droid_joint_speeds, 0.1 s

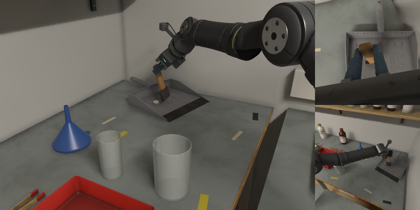R joints -3 65 30 24 44 -51, 929 112 154, 66 31 -68, 60 -77 23, 23. Camera -9 381 457, 88 -24 -42, -28 -96 -1

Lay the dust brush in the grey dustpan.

[-0.04, 0.01, -0.09, -0.28, 0.21, -0.41, 1.00]
